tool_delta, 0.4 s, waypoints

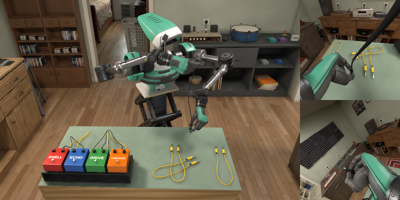R 223 491 1120, 88 27 38, 39 0 -92, 0, tips 18 35 106, 20 55 107, 7 45 62, -10 43 56, -22 41 51. L 211 888 1102, -53 83 -16, -39 -8 92, 0, tips 15 -35 124, 16 -56 125, 6 -44 67, -10 -40 59, -21 -40 54. Base. Camera 992, -2 53 85, 100 3 0

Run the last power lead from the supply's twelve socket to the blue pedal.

R434481474500491500500t501507497i500493496m500499501r500500500l501500500 L501508461493478516501t501486495i502512495m500500497r500499498l500499498
